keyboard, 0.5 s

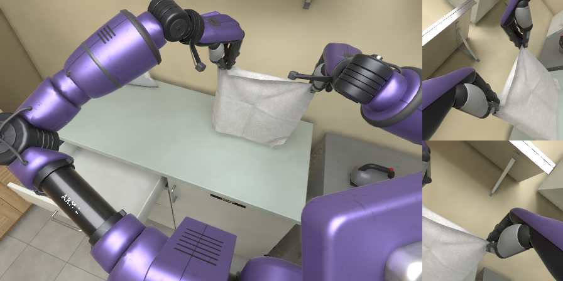R 400 482 675, 11 90 41, 35 -42 84, 0, tips 26 72 218, 38 92 221, 6 87 219, -22 88 213, -48 92 192. L 83 484 788, 14 91 40, -79 34 -51, 0, tips 25 -73 217, 38 -89 220, 7 -89 219, -22 -88 213, -48 -92 191. Camera 1807, 4 77 64, 100 -6 0

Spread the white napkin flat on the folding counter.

-
